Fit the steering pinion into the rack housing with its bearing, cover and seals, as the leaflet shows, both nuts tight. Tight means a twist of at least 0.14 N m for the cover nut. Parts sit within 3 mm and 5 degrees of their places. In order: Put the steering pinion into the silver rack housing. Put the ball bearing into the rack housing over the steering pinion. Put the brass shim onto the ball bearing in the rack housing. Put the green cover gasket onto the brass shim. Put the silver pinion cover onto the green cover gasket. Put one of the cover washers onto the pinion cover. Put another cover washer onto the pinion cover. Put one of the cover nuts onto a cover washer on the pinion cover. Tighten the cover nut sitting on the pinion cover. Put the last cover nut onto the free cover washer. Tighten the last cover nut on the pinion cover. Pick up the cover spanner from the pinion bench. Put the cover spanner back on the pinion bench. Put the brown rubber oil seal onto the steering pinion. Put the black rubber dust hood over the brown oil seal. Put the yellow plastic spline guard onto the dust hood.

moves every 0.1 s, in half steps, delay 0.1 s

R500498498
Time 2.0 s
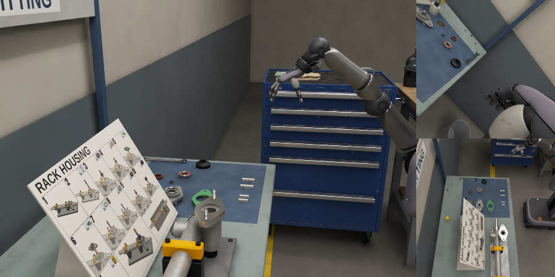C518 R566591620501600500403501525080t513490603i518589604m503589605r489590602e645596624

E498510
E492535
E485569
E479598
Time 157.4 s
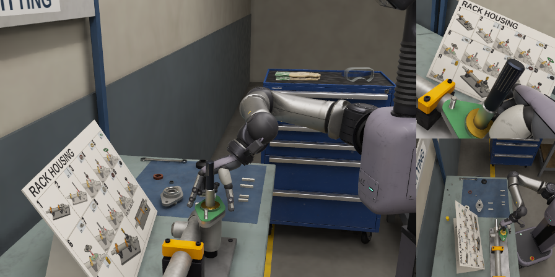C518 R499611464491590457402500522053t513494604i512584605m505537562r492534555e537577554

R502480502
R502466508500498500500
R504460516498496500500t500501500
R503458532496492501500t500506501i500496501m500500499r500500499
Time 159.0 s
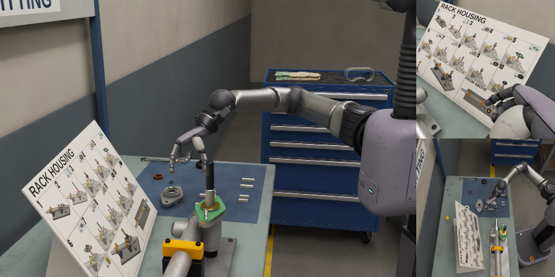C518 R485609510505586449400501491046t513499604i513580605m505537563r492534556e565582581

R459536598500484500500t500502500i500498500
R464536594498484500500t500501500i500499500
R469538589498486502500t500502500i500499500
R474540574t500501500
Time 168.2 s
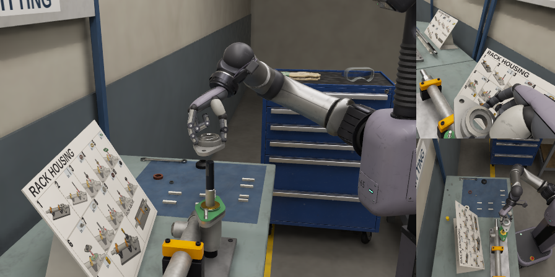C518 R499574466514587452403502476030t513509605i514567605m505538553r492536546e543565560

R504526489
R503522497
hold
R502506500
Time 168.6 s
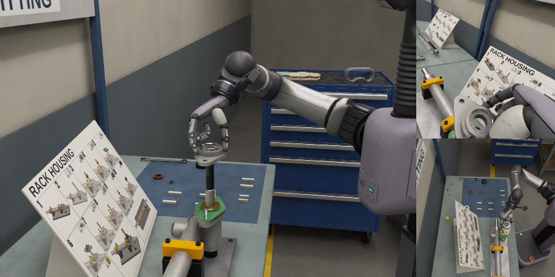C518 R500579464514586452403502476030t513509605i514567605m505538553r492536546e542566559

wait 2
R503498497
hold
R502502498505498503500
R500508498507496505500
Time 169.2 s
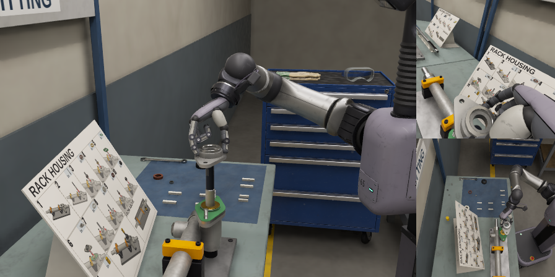C518 R500579464514586452403502476030t513509605i514567605m505538553r492536546e542567559

R499514496
R501518496505498503500
R502522498
R502524498
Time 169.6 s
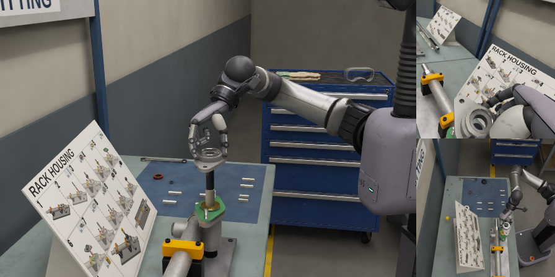C518 R499582464513588455403501475030t513509605i514567605m505538553r492536546e542567559

R502528500
R502532500
R502534500
R502534498e499520504
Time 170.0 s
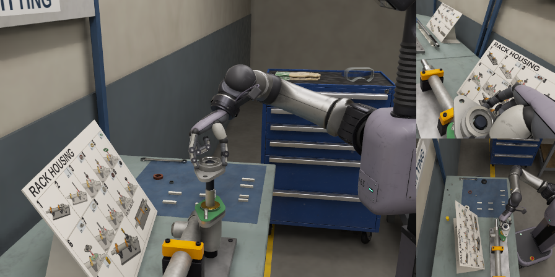C518 R499587464512589455403501475030t513509605i514567605m505538553r492536546e542569560

R503534497
R503530497
R502526498
R502522500
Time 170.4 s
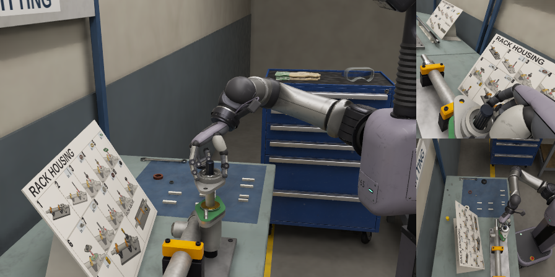C518 R500594464512589455403501475030t513509605i514567605m505538553r492536546e542572561

R502516500
R502512500
hold
hold
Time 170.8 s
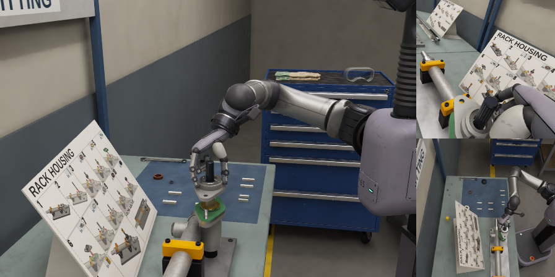C518 R500597464512589455403501475030t513509605i514567605m505538553r492536546e542573561

hold
R502500498502500500500
R501504496
R501506496
R501508496
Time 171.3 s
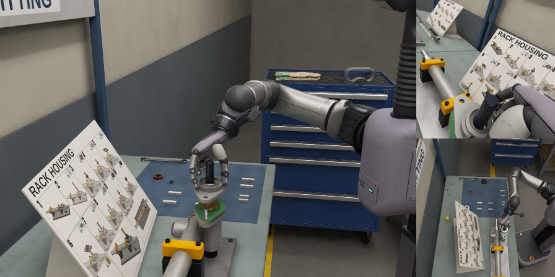C518 R500598464513589456403501475030t513509605i514567605m505538553r492536546e542573561

R501510496
R501510496
R502510498
R503508497
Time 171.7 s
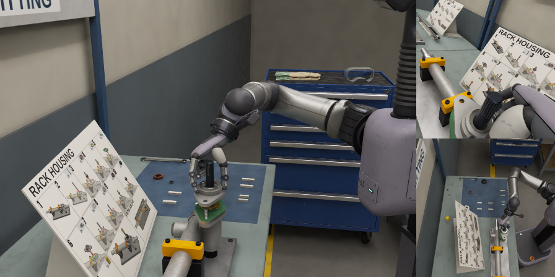C518 R499600464513589456403501475030t513509605i514567605m505538553r492536546e542574561

R502508498
R502508498
R502506498
R502504500
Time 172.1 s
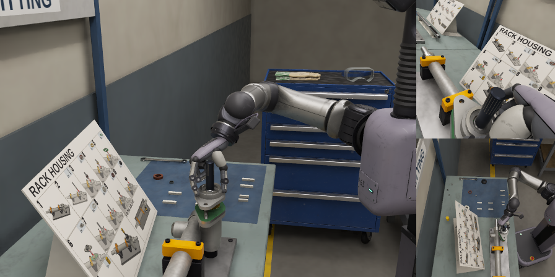C518 R499602464513589456403501475029t514510605i513566605m505538553r492536546e542574561

R502502498
hold
hold
hold
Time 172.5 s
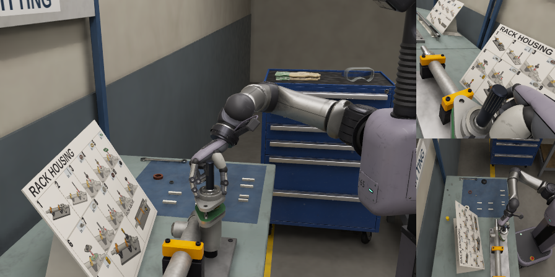C518 R499603464513589456403501475029t514510605i513566605m505538553r492536546e542575561

R502498498502502502500
R503498497505504503500
R503500497505502503500
R503502497
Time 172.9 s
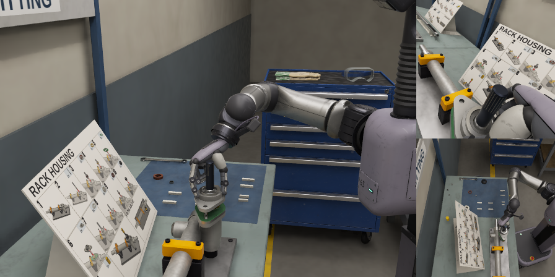C518 R499603464511590457403501476029t514510605i513566605m505538553r492536546e542574561

R502504498
R502506498
R502510498
R503510497
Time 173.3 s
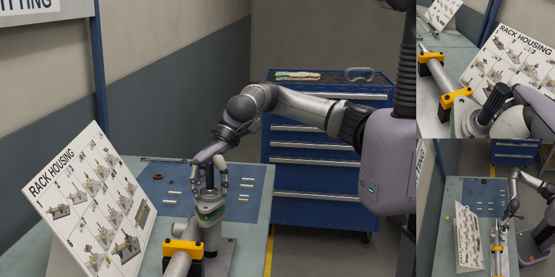C518 R499604464511590458403500476029t514510605i513566605m505538553r492536546e542574561

R503510497
R502508498
R502508500
R502508500
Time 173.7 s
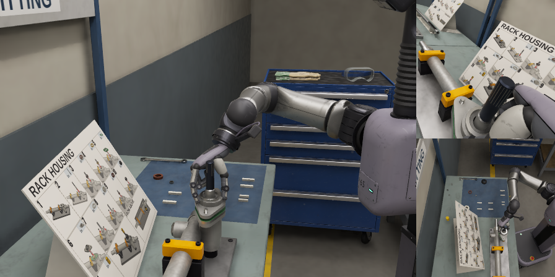C518 R500606464511590458403500476029t514510605i513566605m505538553r492536546e542575561

R502508500
R502506500
R502506500
R502504498t501529493i503473492
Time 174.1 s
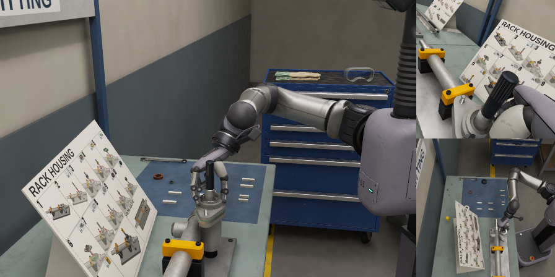C518 R500608464511590458403500476026t514512605i514565605m505538553r492536546e542576561

R502504498
R503506497i502473492
Rt499528492
R502506498502500500500
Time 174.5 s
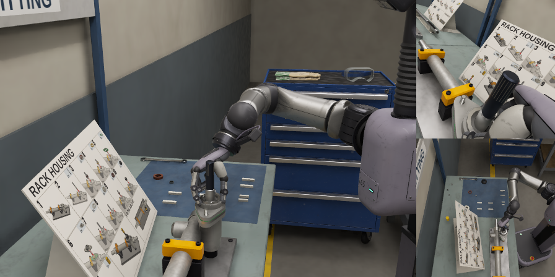C518 R500608464510590458403500476024t516514605i514563605m505538553r492536546e542576561

Re498510500
hold
hold
hold
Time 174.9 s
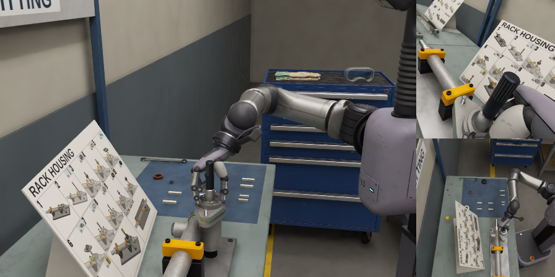C518 R500608464510590458403500476024t515514604i513564605m505538553r492536546e541576561

R502506498
R502502498t499521496i502479495m500500502r500499502
R502500498t498503500i501497500m500500505r500497505
R502498500t497492500i500508500m500499509r500499506
R502496500t497487500i500512500m500499507r500499507
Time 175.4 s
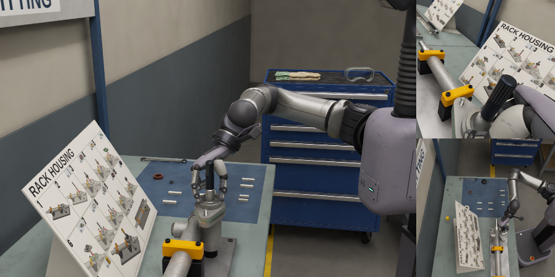C518 R500606464510590458403500476021t515517604i513563605m505537556r492534550e541576561

R500484502t498489500
R499470506t499495500m500500502
R497452515i500501500m500500501
R498438525
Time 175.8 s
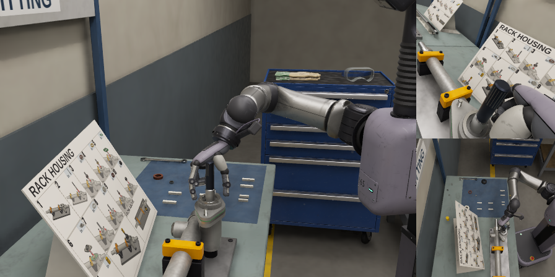C518 R500603465511590458403500476038t513505605i513574605m505537562r492534555e542575561

R495432532
R494426538
R494424544502502502500e520484516
R496432554511506502500
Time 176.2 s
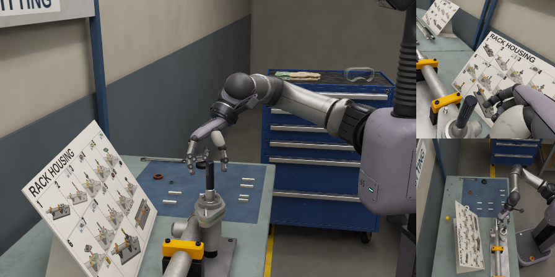C518 R498591471510590458403500476038t513504605i513574605m505537562r492534555e545571564

R500444562519510502500
R502454565525514502500
R504464563526514504500
R501470557523514503500
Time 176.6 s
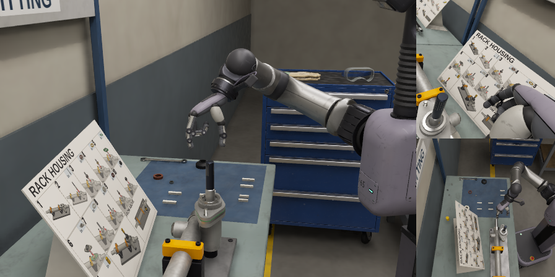C518 R498581483506595468402501483038t513504605i513574605m505537562r492534555e549567567

R499478549519512504500
R498482537515508503500
R499488525513506501500
R499492513
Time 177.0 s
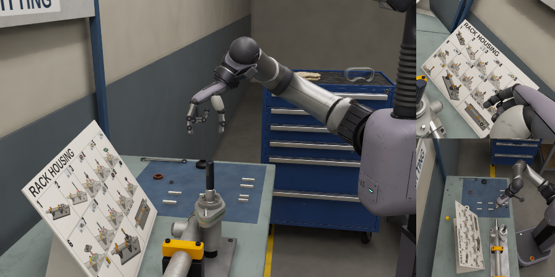C518 R497577492503598479401500489038t513504605i513574605m505537562r492534555e552564568

hold
R500498500
hold
hold
B502497504
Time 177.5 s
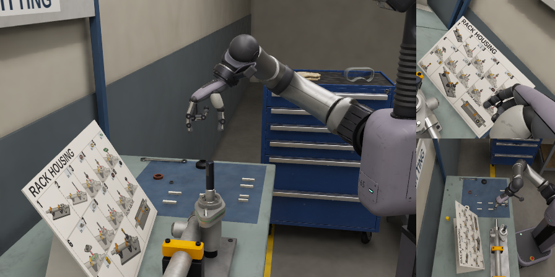C518 R497577494503598481400501491038t513504605i513574605m505537562r492534555e552563568

B506488517
B513476534
B519466550
B524459559
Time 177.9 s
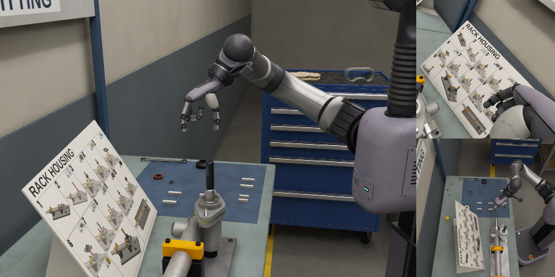C518 R493576491504598481401500483038t513504605i513574605m505537562r492534555e544563569

B525457563
B524459561
B520464553
B515473539
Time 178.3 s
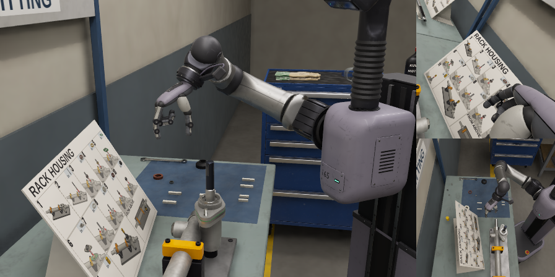C518 R478577484508598482406501465038t513504605i513574605m505537562r492534555e516563570

B508486521
hold
hold
hold
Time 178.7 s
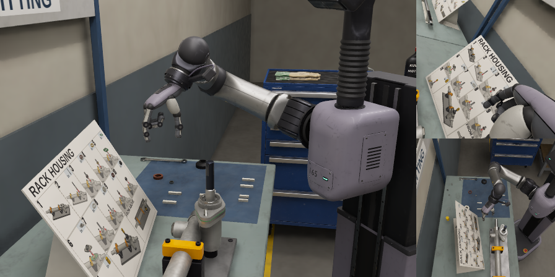C518 R475577481508598483408501460038t513504605i513574605m505537562r492534555e504563569

hold
hold
hold
hold
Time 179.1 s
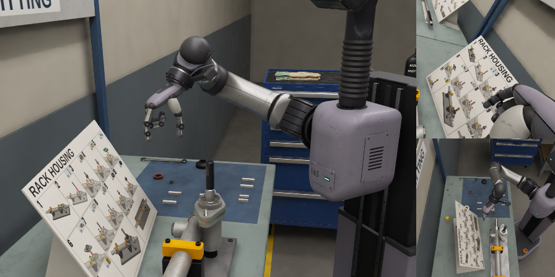C518 R475577481508598483408501460038t513504605i513574605m505537562r492534555e504563569

hold
R502498498
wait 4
Rt500497500i500504500
Rt500491500i500510500
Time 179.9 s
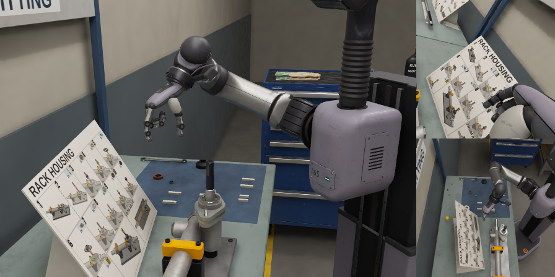C518 R475577481508598483408501460038t513504605i513574605m505537562r492534555e504563569

Rt500487499i500513499
Rt500488499i500510498
hold
hold
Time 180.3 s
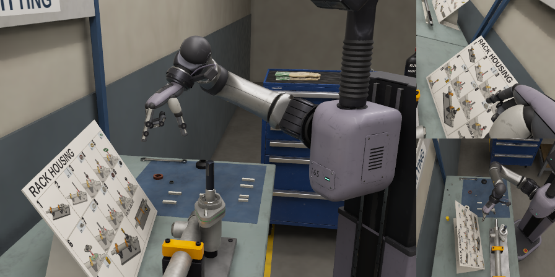C518 R475577481508598483408501460057t512492604i513587604m505537562r492534555e504563569

hold
hold
R499502510502502500500t500503501i500499500
R496504524t500505502i500497501
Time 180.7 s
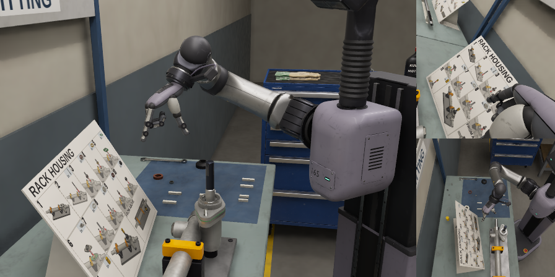C518 R475577481508598483408501460060t512489603i513587604m505537562r492534555e504563569

R494508540504504502500t500509503i500493502m500500499
R491510551506504503500t500503501i500498500m499500500
R488514567510506503500t500502501i500498501m499500500
R481516579510508503500t500509501i500492501m500500498r500500498
